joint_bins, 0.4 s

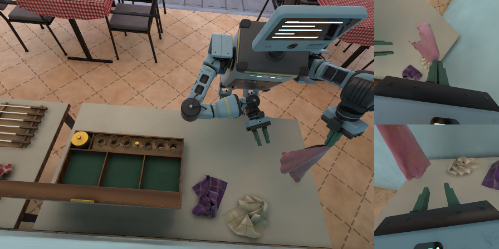R joints 105 28 -89 135 9 -88 83, 486 -6 161, 86 34 -38, 38 -93 2, 37. L joints 149 13 -80 63 89 -110 161, 597 113 419, 33 11 -94, 87 36 35, 2. Torso joints 370. Base. Camera 918 -418 1022, -50 3 -86, -5 100 6

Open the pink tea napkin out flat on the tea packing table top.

126 127 128 128 125 127 130 86 128 127 128 126 128 127 135 1 128 128 128 128
